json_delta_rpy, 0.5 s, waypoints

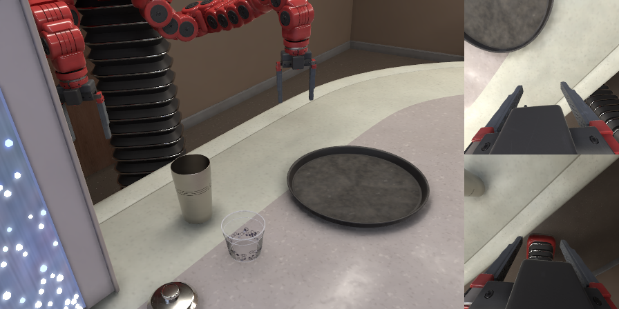R 628 46 186, 0 0 -100, 0 -100 0, 80. L 424 596 157, 0 0 -100, 0 -100 0, 80. Camera 1526 415 626, -86 -2 -51, 2 100 -7

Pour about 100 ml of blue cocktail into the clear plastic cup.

{"right": {"position": {"x": 0.5, "y": 0.3, "z": -37.5}}, "left": {"position": {"x": 0.5, "y": -0.5, "z": -37.3}, "rotation": {"roll": -0.1, "pitch": 0.0, "yaw": 0.0}}}
